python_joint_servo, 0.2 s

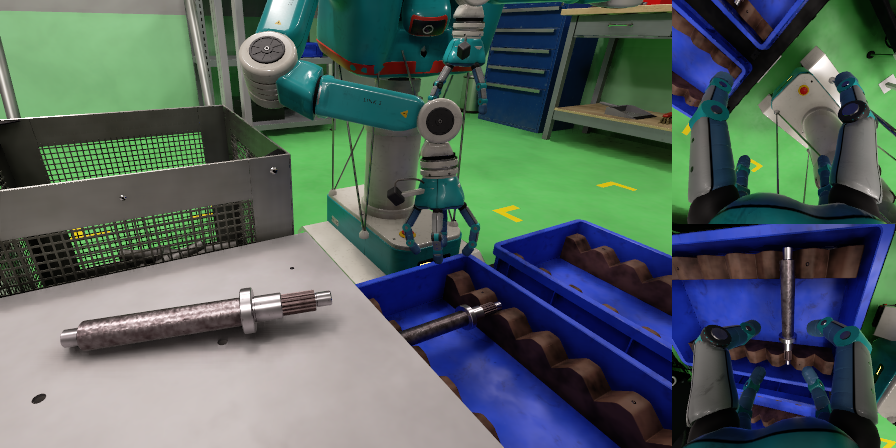R joints 46 43 -54 93 40 -73 -79, 502 -236 412, 22 0 -97, -68 72 -16, 69, tips 0 -41 123, 41 0 123, 0 41 123, -41 0 123. L joints 95 15 -80 113 -101 87 28, 287 -42 610, 0 0 -100, 0 -100 0, 126, tips 0 73 123, 73 0 123, 0 -73 123, -73 0 123. Torso joints 167. Camera 936 -657 745, -80 40 -45, 44 90 1
right.servo_j([0.799, 0.743, -0.940, 1.626, 0.700, -1.276, -1.382])
right.gripper.move(0.069)
right.move_thumb(0.000, -0.041, 0.123)
right.move_index(0.041, 0.000, 0.123)
right.move_middle(0.000, 0.041, 0.123)
right.move_ring(-0.041, 0.000, 0.123)
left.servo_j([1.661, 0.254, -1.401, 1.980, -1.769, 1.527, 0.495])
left.gripper.move(0.126)
left.move_thumb(0.000, 0.073, 0.123)
left.move_index(0.073, 0.000, 0.123)
left.move_middle(0.000, -0.073, 0.123)
left.move_ring(-0.073, 0.000, 0.123)
torso.move(0.167)

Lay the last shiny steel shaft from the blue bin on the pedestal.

right.servo_j([0.788, 0.655, -0.984, 1.470, 0.646, -1.175, -1.410])
right.gripper.move(0.068)
right.move_thumb(0.000, -0.042, 0.123)
right.move_index(0.040, 0.000, 0.123)
right.move_middle(0.000, 0.040, 0.123)
